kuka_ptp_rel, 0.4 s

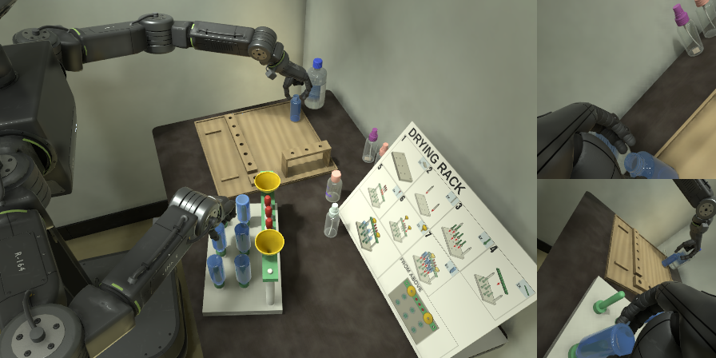R joints 89 80 -98 131 91 -48 -23, 398 -219 120, 8 -6 -99, 37 93 -3, 27, tips 12 17 105, 20 57 105, 5 57 105, -9 35 50, -18 34 45. L joints 76 32 -76 62 58 -57 32, 706 214 97, 0 0 -100, -100 5 0, 32, tips 13 -17 105, 20 -62 105, 6 -62 106, -9 -34 56, -18 -32 50. Torso joints 640. Base. Camera 383 -762 875, 15 65 -75, 97 -24 -1

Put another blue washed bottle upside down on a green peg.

R: PTP_REL {A1 -0.50, A2 -0.01, A3 -0.25, A4 -0.06, A5 -0.51, A6 0.51, A7 -0.05}
R: GRIP(12.3)
L: PTP_REL {A1 -0.20, A2 -0.01, A3 -0.01, A4 -0.01, A5 -0.13, A6 0.17, A7 0.07}
L: GRIP(32.5)
